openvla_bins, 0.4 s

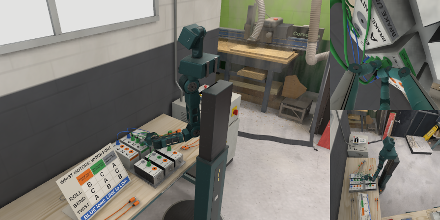R -159 245 1885, -57 33 75, -31 76 -57, 15, tips 0 -18 153, -9 -5 138, -17 10 153. Base. Camera 1252, -2 -88 -48

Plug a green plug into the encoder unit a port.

128 130 129 128 128 128 0 128 128 128 128 128 128 128 128 128 128 128 128
